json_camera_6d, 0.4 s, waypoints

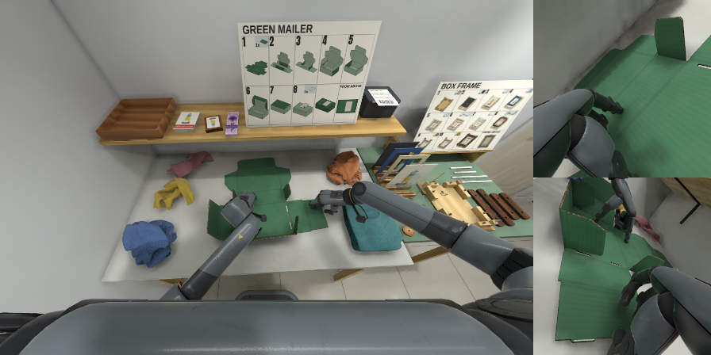R 231 140 770, -13 59 80, -91 -39 14, 17, tips 18 23 107, 26 70 109, 6 44 75, -13 40 67. L -70 139 772, 0 60 80, -10 80 -59, 69, tips 16 10 123, 29 -107 123, 6 -44 75, -13 -40 67. Base. Head 0 53. Camera 715, 0 -60 -80
{"right": {"position": [0.231, 0.140, 0.770], "rotation": [-0.397, 0.704, -0.589, -0.908, -0.395, 0.139], "gripper": 0.017, "thumb": [0.018, 0.023, 0.107], "index": [0.026, 0.070, 0.109], "middle": [0.006, 0.044, 0.075], "ring": [-0.013, 0.040, 0.067]}, "left": {"position": [-0.070, 0.139, 0.772], "rotation": [0.995, 0.080, -0.062, -0.101, 0.799, -0.593], "gripper": 0.069, "thumb": [0.016, 0.010, 0.123], "index": [0.029, -0.107, 0.123], "middle": [0.006, -0.044, 0.075], "ring": [-0.013, -0.040, 0.067]}, "base": [0.000, 0.000, 0.000], "head": [0.000, 0.926]}

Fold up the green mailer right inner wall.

{"right": {"position": [0.232, 0.146, 0.786], "rotation": [-0.381, 0.714, -0.588, -0.917, -0.372, 0.143], "gripper": 0.017, "thumb": [0.018, 0.022, 0.107], "index": [0.026, 0.070, 0.109], "middle": [0.006, 0.044, 0.076], "ring": [-0.013, 0.040, 0.067]}, "left": {"position": [-0.072, 0.144, 0.778], "rotation": [0.995, 0.078, -0.059, -0.098, 0.806, -0.584], "gripper": 0.051, "thumb": [0.017, -0.001, 0.125], "index": [0.028, -0.094, 0.127], "middle": [0.006, -0.044, 0.073], "ring": [-0.013, -0.040, 0.065]}, "base": [0.000, 0.000, 0.001], "head": [0.000, 0.926]}
